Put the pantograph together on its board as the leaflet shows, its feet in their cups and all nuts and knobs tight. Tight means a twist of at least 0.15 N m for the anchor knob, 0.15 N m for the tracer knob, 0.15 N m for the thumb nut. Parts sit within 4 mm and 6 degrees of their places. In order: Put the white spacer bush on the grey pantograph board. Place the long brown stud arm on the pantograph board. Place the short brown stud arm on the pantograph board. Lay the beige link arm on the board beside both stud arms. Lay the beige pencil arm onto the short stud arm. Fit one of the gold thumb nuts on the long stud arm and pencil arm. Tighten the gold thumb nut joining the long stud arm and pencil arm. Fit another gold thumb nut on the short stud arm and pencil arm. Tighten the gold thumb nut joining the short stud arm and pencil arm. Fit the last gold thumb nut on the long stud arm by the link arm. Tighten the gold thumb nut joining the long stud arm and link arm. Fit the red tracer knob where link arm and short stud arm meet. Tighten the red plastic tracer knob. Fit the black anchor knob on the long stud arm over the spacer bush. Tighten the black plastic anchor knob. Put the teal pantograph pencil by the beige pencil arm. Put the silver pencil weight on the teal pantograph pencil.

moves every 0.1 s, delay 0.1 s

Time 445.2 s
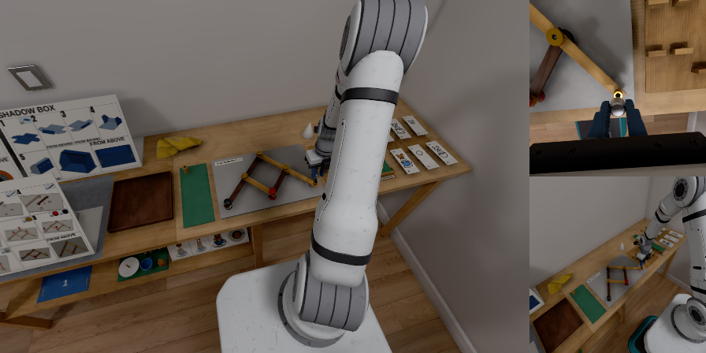C552 R548675386501600499597499525021e540537341 E486553

hold
hold
hold
hold
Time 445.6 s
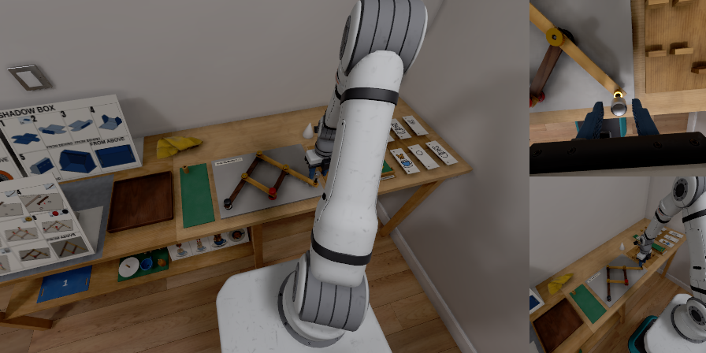C552 R548675386501600499597499525040e540537341 E486553

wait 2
R500497500
R500493500
R500487499
R500481499500500500540
R500474500500500500540
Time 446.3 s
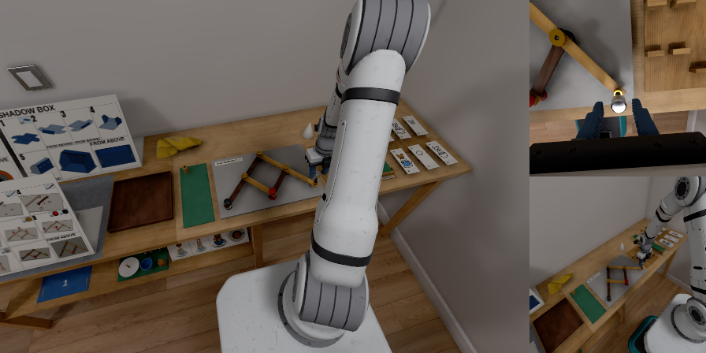C552 R548672386501600499597499525040e540535339 E486553

R500469500500500500540
R501467499500500500540
R503467498500500500540
R505467496500500500540
